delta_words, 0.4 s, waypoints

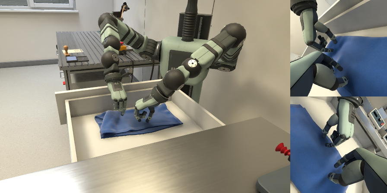R -77 407 664, 0 100 0, 38 0 -92, 9, tips 13 24 104, 13 53 105, 5 37 62, -8 34 55. L 10 424 635, -1 100 1, 100 1 -5, 8, tips 13 -25 103, 13 -53 104, 5 -36 61, -8 -34 55. Camera 1221, 2 45 89, 100 -4 0

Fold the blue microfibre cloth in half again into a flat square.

R left 1 up 1 near 1 tipaway 0 close 1t500501500i500501500m500499500r500500500 L near 1 tipaway 0 open 8t499505501i499494501m500500501r500500501
